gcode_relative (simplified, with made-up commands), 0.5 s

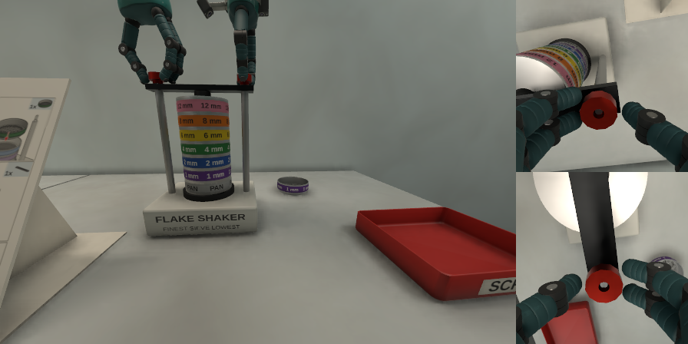R 562 -104 300, 0 0 -100, 95 -30 0, 33, tips 0 -25 145, 12 24 146, -12 25 147. L 601 62 301, 1 -2 -100, 41 91 -2, 33, tips 0 25 145, 12 -25 147, -12 -24 147. Base. Head -16 14. Camera 191 -26 201, 93 -27 -25, -28 -96 0

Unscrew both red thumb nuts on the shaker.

T1 G91 G1 X1.4 Y1.0 Z-0.3 A0.0 B0.0 C-57.5 S33.1
T2 G91 G1 X0.8 Y-1.3 Z-0.8 A0.6 B-1.0 C-56.9 S32.7
